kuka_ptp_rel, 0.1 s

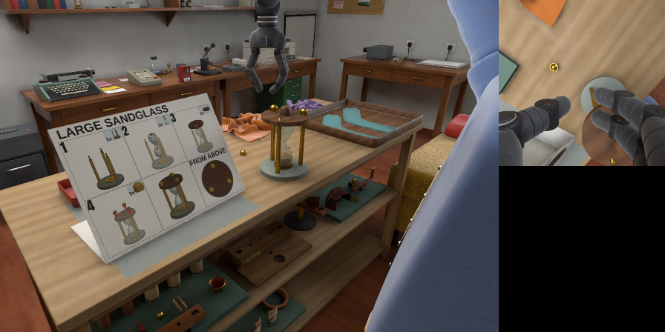R joints 146 28 -135 101 -70 45 -58, 742 -222 255, -1 0 -100, -87 -49 1, 26, tips 0 -25 176, 15 23 178, -15 23 178. Torso joints 438. Base. Camera 24 578 493, 63 -64 -44, -71 -70 -1

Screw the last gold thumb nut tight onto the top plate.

PTP_REL {A1 -1.54, A2 -0.91, A3 -0.19, A4 -1.60, A5 0.68, A6 -0.39, A7 -7.62}
GRIP(25.9)
